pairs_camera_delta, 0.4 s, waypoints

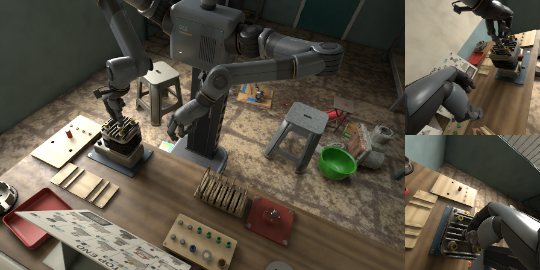R -308 -62 877, 10 82 57, -70 -35 62, 3, tips 17 36 123, 24 55 124, 6 58 125, -14 43 56. L -65 -9 816, -9 68 72, 86 -31 40, 47, tips 17 -15 124, 26 -78 125, 6 -78 125, -13 -40 66. Base. Camera 832, 9 -69 -72

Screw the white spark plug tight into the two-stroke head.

R: position x=-4 y=+0 z=+0 rotation rx=+2.5 ry=-14.6 rz=-15.7 grip=+5 thumb thumb_x=+0 thumb_y=-3 thumb_z=-1 index index_x=+0 index_y=+3 index_z=+0 middle middle_x=+0 middle_y=+3 middle_z=+0 ring ring_x=+0 ring_y=+0 ring_z=+0 | L: position x=+0 y=+0 z=+0 grip=+1 thumb thumb_x=+1 thumb_y=+1 thumb_z=+0 index index_x=+0 index_y=-1 index_z=+0 middle middle_x=+0 middle_y=+0 middle_z=+0 ring ring_x=+0 ring_y=+0 ring_z=-1 | base forward=+0 left=+0 turn_left=-0.1
